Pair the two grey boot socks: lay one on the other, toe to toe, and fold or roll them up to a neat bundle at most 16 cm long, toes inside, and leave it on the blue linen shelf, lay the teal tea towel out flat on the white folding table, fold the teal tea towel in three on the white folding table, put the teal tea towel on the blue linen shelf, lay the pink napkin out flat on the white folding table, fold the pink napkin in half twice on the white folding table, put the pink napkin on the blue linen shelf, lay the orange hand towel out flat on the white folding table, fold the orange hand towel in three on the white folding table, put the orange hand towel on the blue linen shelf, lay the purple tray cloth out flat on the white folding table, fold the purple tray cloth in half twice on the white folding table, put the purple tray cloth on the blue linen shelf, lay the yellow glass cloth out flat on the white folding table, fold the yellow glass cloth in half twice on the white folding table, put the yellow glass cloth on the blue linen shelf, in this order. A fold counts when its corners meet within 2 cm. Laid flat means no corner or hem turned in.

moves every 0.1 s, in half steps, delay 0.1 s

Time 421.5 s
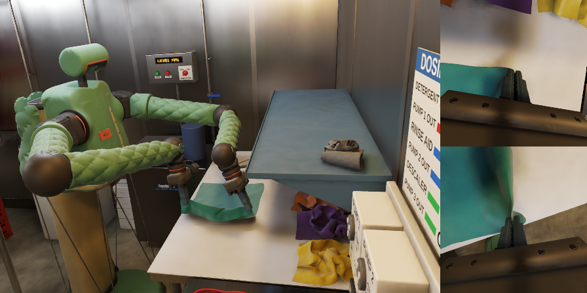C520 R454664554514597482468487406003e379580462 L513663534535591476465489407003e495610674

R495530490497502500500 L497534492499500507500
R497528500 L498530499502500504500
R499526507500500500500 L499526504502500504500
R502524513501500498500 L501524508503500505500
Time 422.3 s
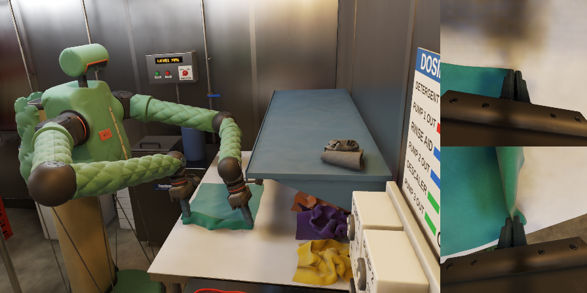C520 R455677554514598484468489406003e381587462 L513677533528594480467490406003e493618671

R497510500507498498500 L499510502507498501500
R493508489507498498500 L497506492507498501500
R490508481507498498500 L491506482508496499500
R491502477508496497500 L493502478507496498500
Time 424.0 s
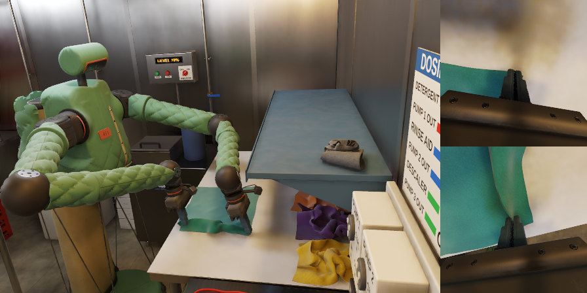C520 R453680547518598495472500404003e366590457 L511680527529595492471501404003e489617658

R499498502500500500506 L499500502499500502506
R498498499 L498498499
R497498497500500500511 L497498497500500500511
R495498496 L495498496
R497496495500500500507 L497498495500500500507
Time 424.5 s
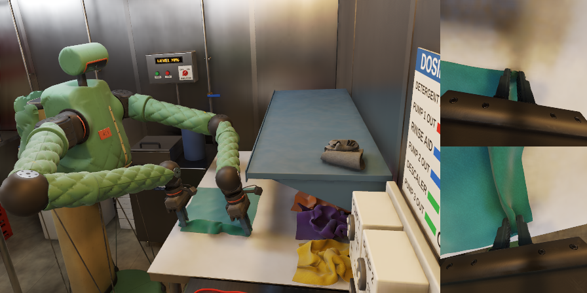C520 R453680546518598495472500404014e365590456 L511680526528596492471501404014e489617657

R497498495 L497498495
R497498495500500500507 L497500495498500499507
R497500495 L495500493
R497500495498500499507 L494498495500500500507
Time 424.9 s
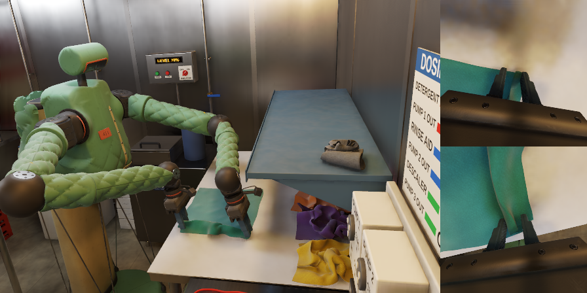C520 R452681544518598495472500404028e363590456 L511680524529595492471500404028e488618656

R497500495 L497500495
R497500495500500500507 L497500495500500500507
R497500495 L497500495
R498500496 L495500496
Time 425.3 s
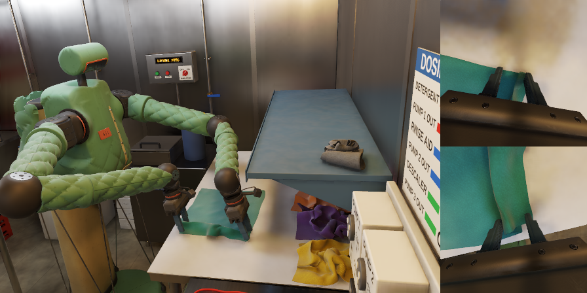C520 R452681543518598495472500404042e361591455 L510680523528596492471500404041e487618654

R498500499
L499500502
hold
hold
R499488502 L497486503
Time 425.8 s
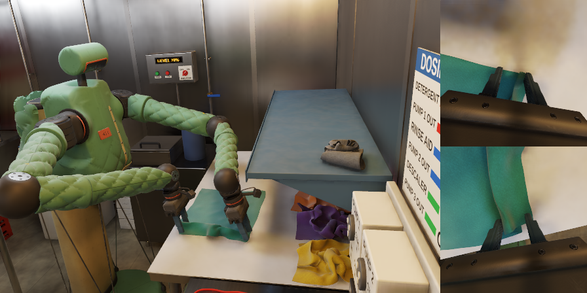C520 R452681542518598495472500404042e361591455 L510680522528596492471500404041e487618653

R499476502 L497474503
R497464503 L496464505
R498460506 L497460510
R502464520499500502500 L502462523498498499500
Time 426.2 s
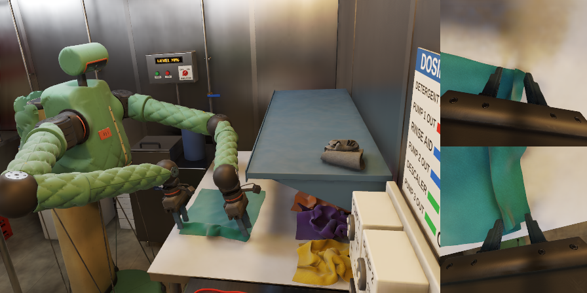C520 R452676542518598495472500404042e359590455 L510675522529595492471501404042e488616654

R506468536499498502500 L512466539
R509468555 L522468558498496499500e517486538
R511466567500496500500e564482520 L528468572500496497500
R513468574500494503500 L529470583500496497500
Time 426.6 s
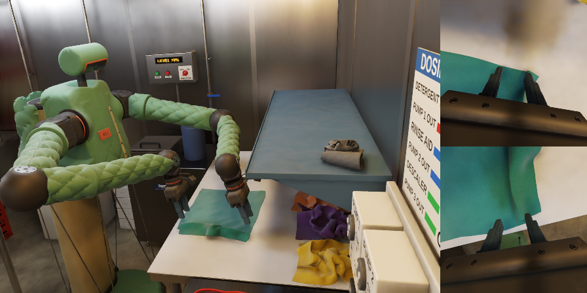C520 R453670550518598495473500404042e366587457 L513669532530595492473500404042e491612662

R512470578 L526474590500494497500
R512472576500496500500 L521478583500494497500
R511474570500496500500 L518480571500496497500e510494556
R508482552 L514484551500498497500
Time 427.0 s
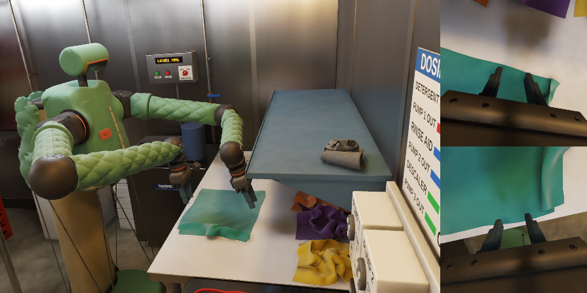C520 R456664566517598495476499403042e382583463 L519664549533594492477500403042e496610679

R507490538502498501500 L509488536498498499500
R502496520 L501496517500498500500
hold
hold
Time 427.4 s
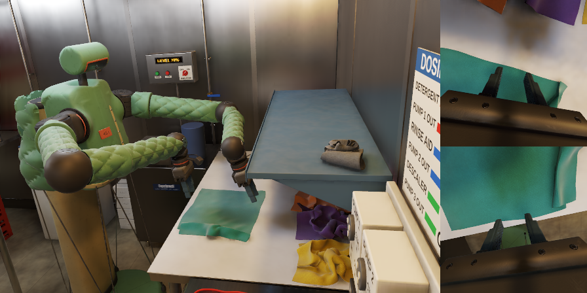C520 R457662573516599496477500403042e390581467 L520662555534594492478500402042e497609686

hold
hold
hold
R499498504 L500496506
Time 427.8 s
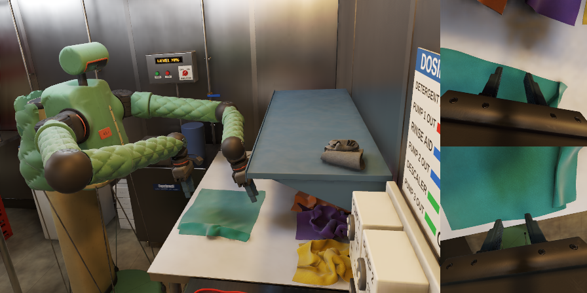C520 R457662573516599496477500403042e390581467 L521662556534594493478500402042e497609687

R502498507 L501496508
hold
hold
hold
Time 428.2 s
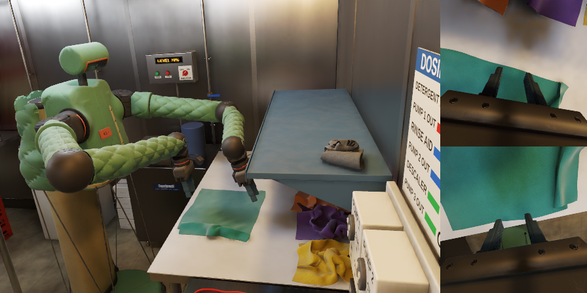C520 R458662573516599496477500403042e391581467 L521662556534594493478500402042e497609687

hold
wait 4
R497500500498500499503 L495498493500502500500
R493504496498500499492 L491500482
R489508488 L488502468500504500500
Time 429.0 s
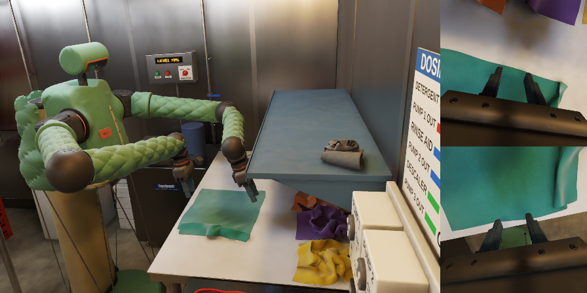C520 R458663573517599495477499403045e391582467 L520662555533594492477500403042e497609686

R487510481500502500486 L482506456500508500503
R484512476 L477508444499510502500
R482514472500502500491 L475508437499510502500
R482516469500504500500 L473510430500512503495
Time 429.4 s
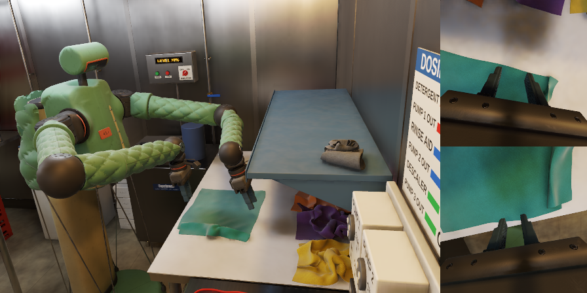C520 R455666568517599495476499403018e386583464 L517665544532594490472500404045e495611678

R482516469500504500493 L472512428502512501494e478512421
R482516469 L470512430500512500500
R482516472498502499497 L472508434499510502500
R485512477498504499500 L475504440499510502500e475508431
